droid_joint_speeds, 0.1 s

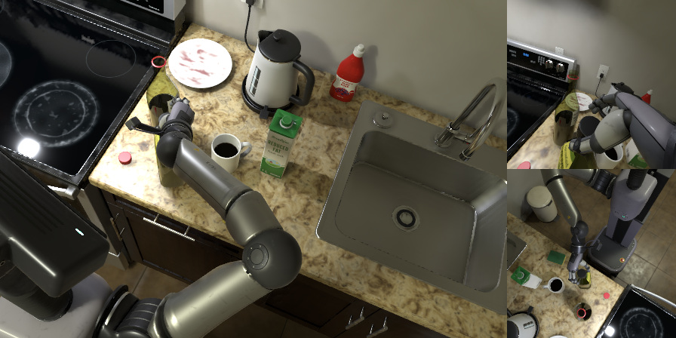R joints 144 36 51 121 -110 -36 119, 499 29 1197, 18 56 -81, 98 -14 12, 59, tips 12 5 105, 18 76 105, 6 76 105, -8 34 55. Torso joints 844. Camera -13 -303 2091, 47 10 -88, 38 -92 9

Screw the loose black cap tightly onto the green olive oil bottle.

[-0.35, 0.21, 0.24, -0.30, 1.22, 0.20, -1.83, 0.35, 0.000, 0.015, 0.000, 0.008, -0.015, 0.005, -0.004, -0.023, -0.001, 0.000, 0.000, 0.000, 0.001]
